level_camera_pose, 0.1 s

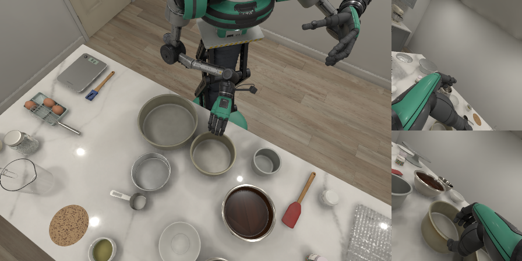R 125 829 402, -10 91 -41, -25 -42 -87, 39, tips 15 19 124, 21 74 125, 4 74 125, -12 75 122, -28 79 110. L 338 411 466, -92 22 -33, -33 5 94, 96, tips 15 12 123, 21 -106 124, 4 -106 125, -13 -107 122, -28 -104 102. Camera 940, 2 90 43, 100 -2 0
R531707350490591459475458413039t500500500i500500500m500500500r500500500l500500500 L585603367408522467467505594096t500500500i500500500m500500500r500500500l500500500

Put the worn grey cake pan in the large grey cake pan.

R531715350490591459475458413032t500503500i500495500m500495500r500495500l500498500
